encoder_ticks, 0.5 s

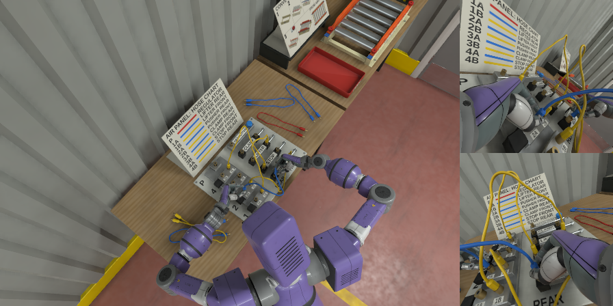R joints 92 72 -83 97 130 -31 5, 518 -218 913, -13 76 -64, 99 11 -8, 2, tips 14 35 124, 16 58 125, 6 45 63, -10 43 56. L joints 71 44 -69 111 29 -19 103, 501 -34 907, -3 -92 -40, -100 3 1, 2, tips 16 -34 124, 17 -57 125, 7 -46 63, -10 -43 55. Torso joints 408. Base. Camera 49 190 2370, 40 -15 -90, -39 -92 -2
3095,2871,1106,3153,3525,1698,2106,2,14,35,124,16,58,125,6,45,63,-10,43,56,2852,2553,1262,3307,2383,1834,3216,2,16,-34,124,17,-57,125,7,-46,63,-10,-43,55,408,0,0,2048

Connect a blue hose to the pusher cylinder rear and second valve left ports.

3083,2864,1109,3142,3536,1697,2091,0,19,63,112,21,30,112,6,45,63,-11,42,57,2849,2549,1258,3296,2382,1839,3212,0,17,-62,112,22,-29,110,7,-46,63,-10,-44,55,408,0,0,2048
